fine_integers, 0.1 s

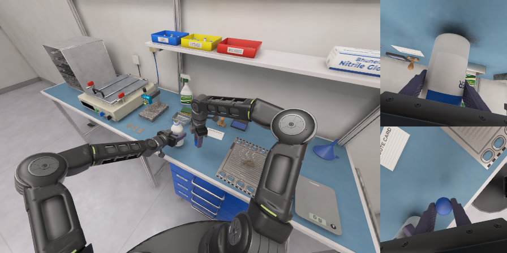R 522 -195 984, 1 0 -100, -100 -7 -1, 34. L 647 -112 963, 63 -66 -42, 72 69 0, 71. Camera 53 -22 1586, 70 -19 -69, -26 -96 0
52203,-19488,98370,-22918,21399,-40,3429,64690,-11247,96275,8023,18774,-5157,7132

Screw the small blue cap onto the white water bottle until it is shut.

52179,-18383,103070,-24466,19683,-44,2202,62508,-11796,96344,8028,18766,-5163,5800
